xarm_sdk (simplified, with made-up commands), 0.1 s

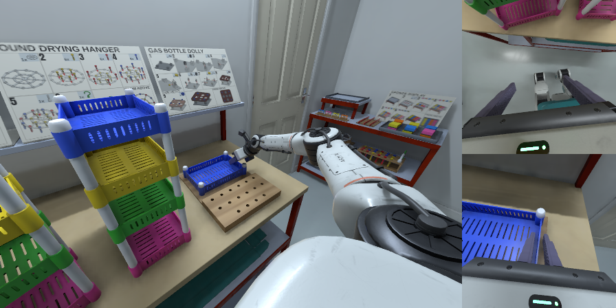R 613 -682 34, 68 -15 -72, -22 -98 0, 22. L 281 117 232, 0 0 -100, 0 -100 0, 128. Base. Head -51 30. Camera 127 -70 529, 55 -67 -50, -77 -63 0
right.set_servo_cartesian([613.1, -681.9, 33.6, 179.8, -44.1, -12.4])
right.set_gripper_position(143)
left.set_servo_cartesian([280.9, 117.2, 231.9, 180.0, 0.0, 0.0])
left.set_gripper_position(850)
base.move(0.0, 0.0, 0.0)
head.move(-50.7, 30.0)

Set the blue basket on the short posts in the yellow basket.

right.set_servo_cartesian([613.1, -681.6, 33.5, 179.8, -44.2, -12.4])
right.set_gripper_position(8)
base.move(0.1, -0.1, 0.0)
